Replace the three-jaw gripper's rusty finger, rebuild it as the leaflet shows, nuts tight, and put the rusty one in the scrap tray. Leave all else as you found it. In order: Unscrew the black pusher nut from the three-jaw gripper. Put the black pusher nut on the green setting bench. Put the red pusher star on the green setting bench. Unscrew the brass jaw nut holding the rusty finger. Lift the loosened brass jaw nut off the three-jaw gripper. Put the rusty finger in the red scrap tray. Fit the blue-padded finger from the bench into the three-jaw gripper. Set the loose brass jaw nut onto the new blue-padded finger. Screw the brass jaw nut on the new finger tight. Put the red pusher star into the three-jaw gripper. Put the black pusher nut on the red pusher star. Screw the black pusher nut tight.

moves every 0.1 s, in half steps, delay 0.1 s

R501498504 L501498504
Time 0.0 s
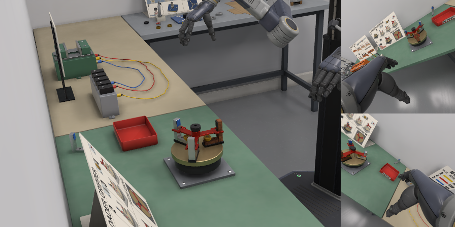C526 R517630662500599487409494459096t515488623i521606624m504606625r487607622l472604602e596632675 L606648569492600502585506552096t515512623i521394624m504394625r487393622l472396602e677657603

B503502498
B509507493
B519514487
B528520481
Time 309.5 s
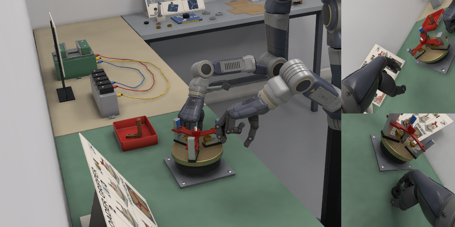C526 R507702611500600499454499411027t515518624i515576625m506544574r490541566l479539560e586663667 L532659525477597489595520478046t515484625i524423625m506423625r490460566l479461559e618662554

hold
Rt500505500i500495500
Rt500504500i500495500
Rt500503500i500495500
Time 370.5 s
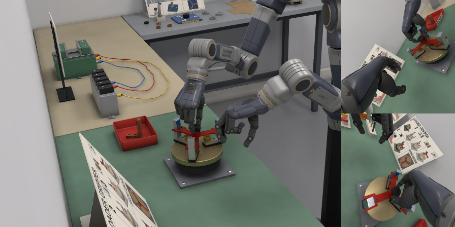C526 R506668566500600500453500412015t515525624i515567626m507544566r490541559l478540554e555651648 L532659525477597489595520477046t515484625i524423625m506423625r490460566l479461559e618662553

hold
hold
Rm500501498r500501499l500501498
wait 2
Rt500507499i501493499m500500501r500499501l500500501
Rt500498500i500503500m500499503r500499502l500499502
Rt500495500i501505500r500499503l500499503
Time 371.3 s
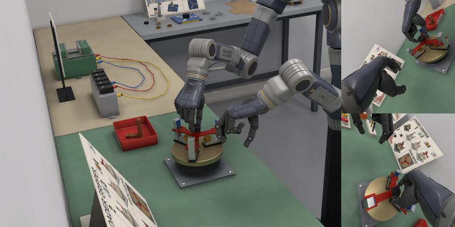C526 R506668566500600500453500412015t515525624i515567626m507545563r490542556l478542551e555651648 L532659525477597489595520477046t515484625i524423625m506423625r490460566l479461559e618662553

Rt494496500i505503500m500500503
Rt487500500i512499500m500500503r500500502l501500502
Rt483506500i516494500r500500502
Rt486508500i514492500m500500502l501500501
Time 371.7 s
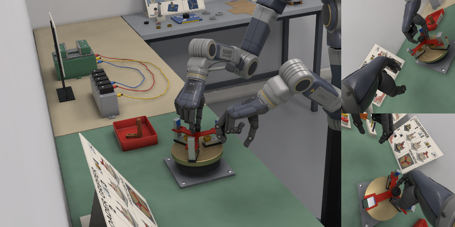C526 R506668567500600500453500412021t512521625i518571626m507544566r490541559l478541554e555651648 L532659525477597489595520477046t515484625i524423625m506423625r490460566l479461559e618662553

Rt495509500i506492500l500500501
Rt503511499i497490498m500500501r500500501
Rt508512499i493489497m500500501
Rt509506500i494492498r500500501l500499501
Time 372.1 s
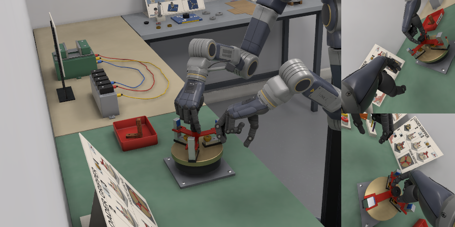C526 R506668567500600500453501412005t498532625i532560626m507544568r490541561l478541555e555651648 L532659525477597489595520477046t515484625i524423625m506423625r490460566l479461559e618662553

Ri495493498m500500501
Rt509504500i494494498
Rt510504499i493494497r500500501
Rt512504499i493495497
